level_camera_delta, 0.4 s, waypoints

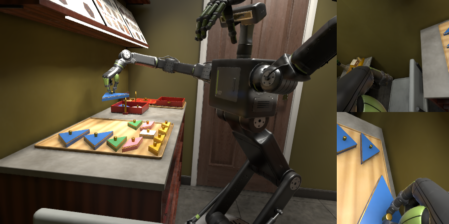R -313 156 1198, -1 100 0, -66 -1 -75, 1, tips 17 36 124, 18 58 125, 7 45 63, -10 43 56, -22 42 51. L 134 -80 633, 0 100 0, 93 0 38, 96, tips 15 12 123, 21 -106 124, 4 -106 125, -13 -107 122, -28 -104 102. Base. Camera 1196, 1 22 98, 100 -4 0

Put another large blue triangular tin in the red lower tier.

R539487599500555499499t503524490i503475489m500500500r500500500l500500500 L500500500500500500500 B500500500
